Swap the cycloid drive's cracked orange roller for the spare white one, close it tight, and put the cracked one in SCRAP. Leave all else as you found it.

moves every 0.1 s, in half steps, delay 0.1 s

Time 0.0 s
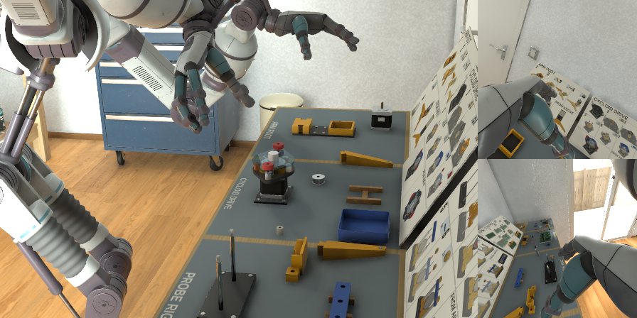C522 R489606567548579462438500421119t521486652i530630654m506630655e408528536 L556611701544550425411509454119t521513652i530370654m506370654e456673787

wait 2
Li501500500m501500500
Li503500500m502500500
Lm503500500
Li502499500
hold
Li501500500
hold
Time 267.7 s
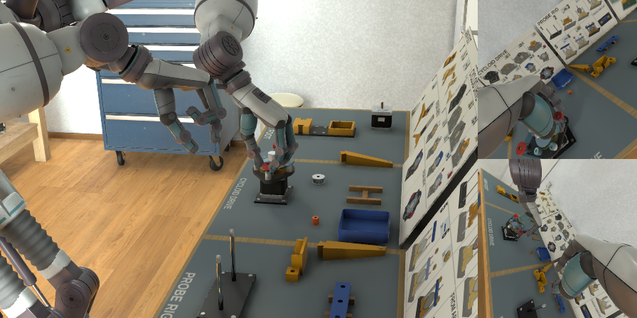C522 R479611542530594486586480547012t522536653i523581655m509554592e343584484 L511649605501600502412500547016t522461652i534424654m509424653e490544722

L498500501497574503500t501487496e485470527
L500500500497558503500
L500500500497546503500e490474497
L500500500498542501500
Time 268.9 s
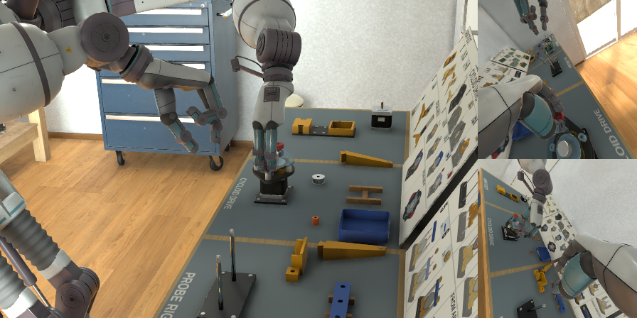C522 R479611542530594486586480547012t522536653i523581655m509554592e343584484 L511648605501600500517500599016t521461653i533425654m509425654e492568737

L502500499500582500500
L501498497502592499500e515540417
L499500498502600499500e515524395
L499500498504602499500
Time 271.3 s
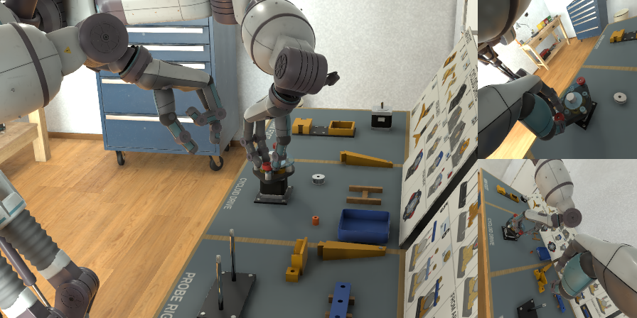C522 R479611542530594486586480547012t522536653i523581655m509554592e343584484 L511648605500600500574500433020t522464652i534423654m509423654e494572684

L501502502498396501500
L501498502498396501500i500499500m500497500e510508586
L499500503496396501500i500498500e507502600
L498496501496394501500e502494611
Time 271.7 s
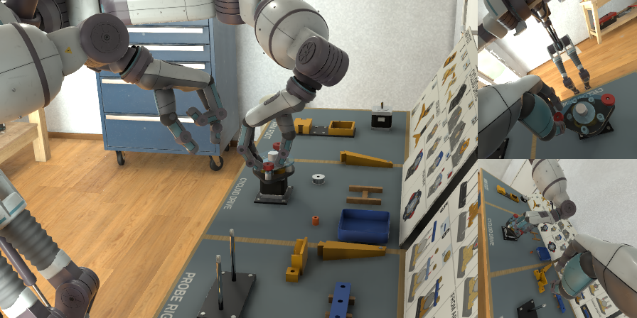C522 R479611542530594486586480547012t522536653i523581655m509554592e343584484 L511648605501600502600499504025t522465653i534420654m509420654e496575698

L499500503496394501500t499500500m500499500
L499500503496396501500e490482613
L501498502496398501500e483458605
L498496501496404500500
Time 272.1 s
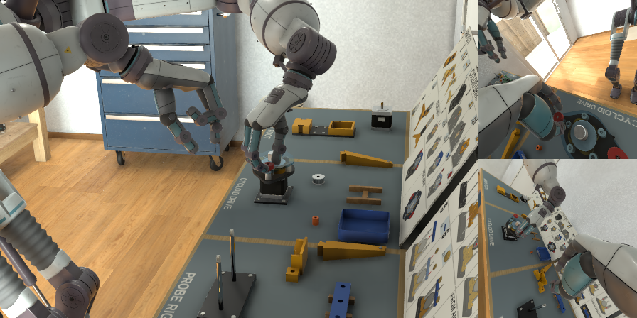C522 R479611542530594486586480547012t522536653i523581655m509554592e343584484 L511648606500600502568498573026t521465653i534419654m509419654e496572721

L497498499496414500500e479434562
Re500498500 L497498499496424500500e477414535
L498498501496436500500
L496500500497446499500e475396484
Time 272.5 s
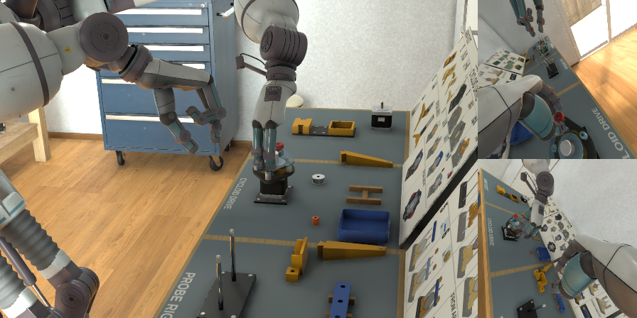C522 R479611542530594486586480547012t522536653i523581655m509554592e343584484 L511648606499600502512499599026t521465653i534419654m509419654e491556732

L497500499497450499500
L498500501499454498500e459364426
L498500501499468498500e459384422
L500498500499480498500
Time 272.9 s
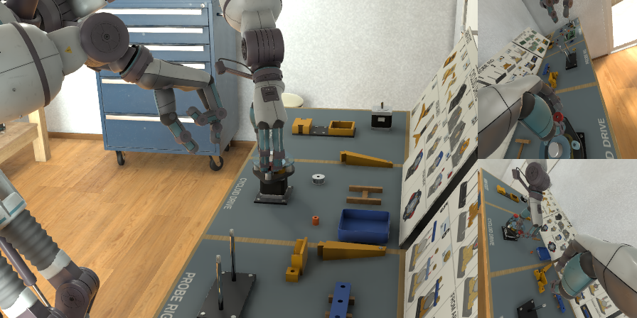C522 R479611542530594486586480547012t522536653i523581655m509554592e343584484 L511648605499600500477500597026t521465653i534419654m509419654e485532724

L501502502500484500500
L501498502502486499500e466436434
L499500503502486499500e471452447
L499500503502486499500e482472470
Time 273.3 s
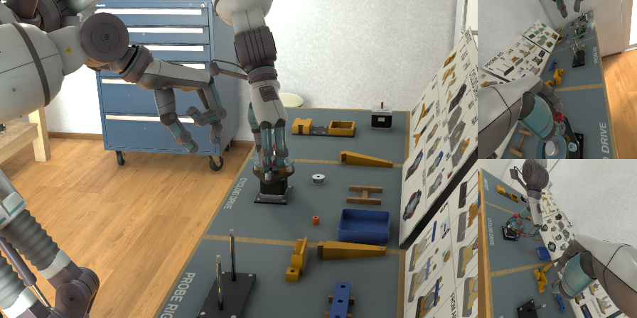C522 R479611542530594486586480547012t522536653i523581655m509554592e343584484 L511648606500600500466500594026t521465653i534419654m509419654e478517710

L498502501500486500500e496494495
L499500498500486500500
L502500499500484500500
L503498501500484500500
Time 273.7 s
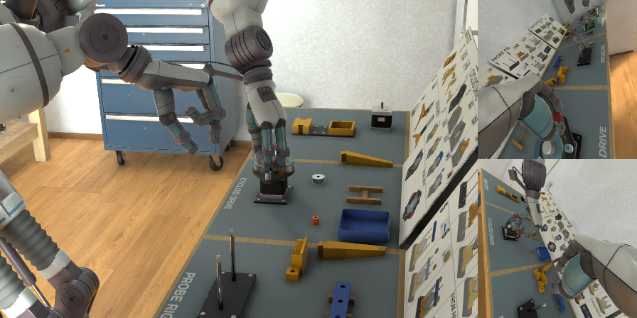C522 R479611542530594486586480547012t522536653i523581655m509554592e343584484 L510648605500600500456499590027t521465653i534419654m509418654e477515708

L503498501500486500500
L499498498500486500500
L499500498499486498500
L500502500499488498500t500498500i500501500m500502500e513528523
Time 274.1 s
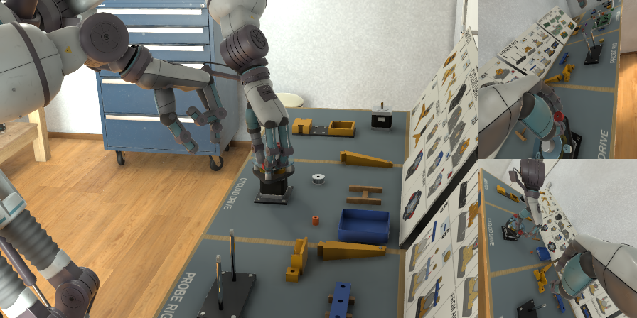C522 R479611542530594486586480547012t522536653i523581655m509554592e343584484 L511648605499600500446500584026t521465653i534419654m509418654e480521715

L501506502t500496500i500503500m500505500e511524517
L501506502500500500500e510522515
Lt500497500i500503500m500499500e510522515
L499500498500502500500t500497501i500499501m500499500e508518514
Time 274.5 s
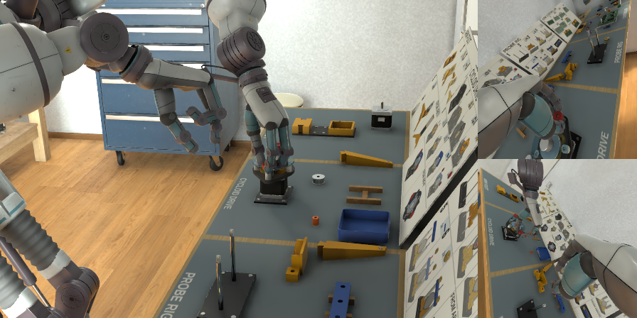C522 R479611542530594486586480547012t522536653i523581655m509554592e343584484 L511649606500600500443500582020t521462653i534421654m509421655e483526719

L498502501500502500500i500498500e508520514
L500500500500508500500t501495498i499503499m500505498e506518517
L500500500500520500500t502486495i499508498m500510497e502508512
L500502500501530502500t502483494i499510498m499511496
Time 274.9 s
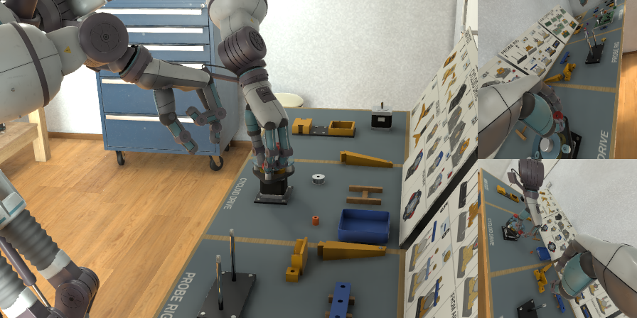C522 R479611542530594486586480547012t522536653i523581655m509554592e343584484 L511649606500600500447500585018t522460653i533421654m509421654e484530722

L500500500500532500500t500486495i499507498m499509497e494484490
L499498498500532500500t500484495i499508498m500510497e506516515
L499500498498534501500t499483495m500509497e520558541
L499500498498536501500t499482494m500510496e529598559
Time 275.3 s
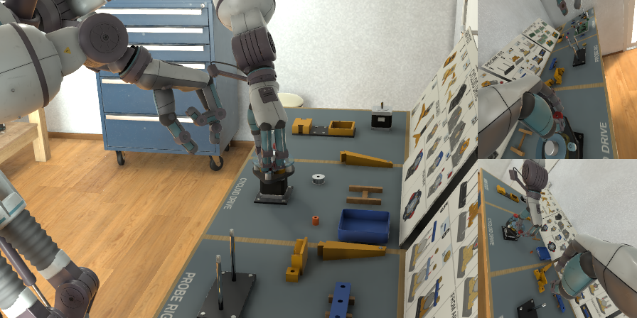C522 R479611542530594486586480547012t522536653i523581655m509554592e343584484 L511649606500600501469499595015t523460653i533424654m509423654e484530723

L500498500500542500500t500478493i499507498m500510496
L500498500500548500500t500476491i498508497m500511495
L499498498498550501500t499477492
L499498498499552503500
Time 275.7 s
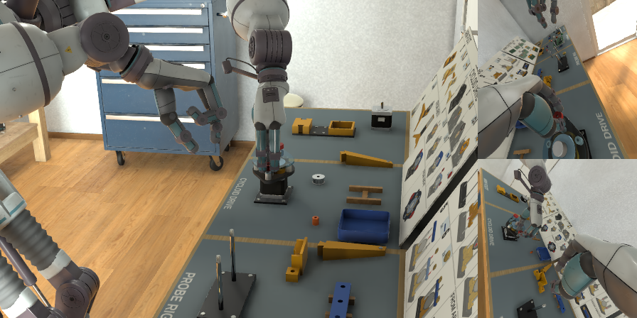C522 R479611542530594486586480547012t522536653i523581655m509554592e343584484 L511649606501600500501500600015t524459653i533424654m509423654e490551734

L502498499501564502500e518586485
L499498498500574500500
L499500498500584500500e518564442
L499500498502592499500t496477492i499510497m500510496
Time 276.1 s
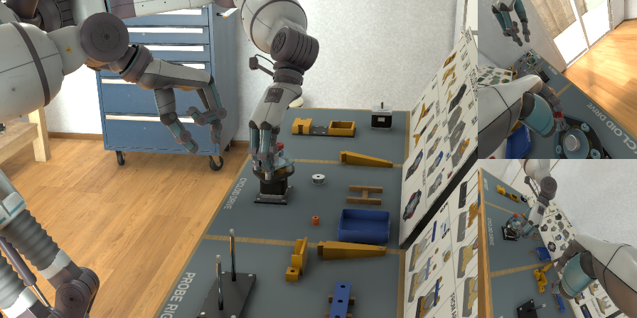C522 R479611542530594486586480547012t522536653i523581655m509554592e343584484 L511649606500600499548500588015t525459653i533423654m509424654e493570733

L499498498503572501500e512526427
L497498499503534501500t493478492
L497498499502510499500
hold
